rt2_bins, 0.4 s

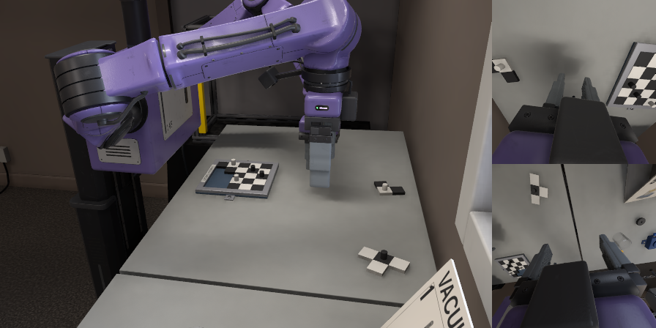R 527 -369 1117, 0 0 -100, 0 -100 0, 94. L 483 40 921, -1 0 -100, -100 7 1, 36. Base. Camera 577 -1015 1423, -24 87 -43, 97 24 -4

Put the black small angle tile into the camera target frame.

0 128 128 128 128 128 128 0 203 132 127 128 128 128 158 128 128 128
